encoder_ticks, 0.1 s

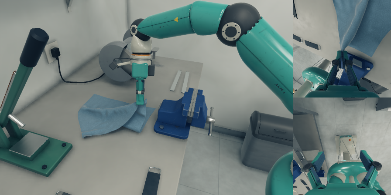R joints -38 49 57 -16 87 41, 500 76 1130, 0 0 -100, 0 -100 0, 96. L joints 71 28 63 -22 82 37, 138 702 1016, -32 -10 -94, 92 20 -33, 2. Torso joints 583. Camera -375 518 1418, 78 24 -58, 31 -95 2
1613,2604,2693,1870,3041,2511,96,2860,2370,2766,1795,2983,2464,2,583

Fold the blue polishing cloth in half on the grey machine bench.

1613,2604,2692,1870,3042,2511,96,2813,2428,2703,1746,3052,2551,0,583
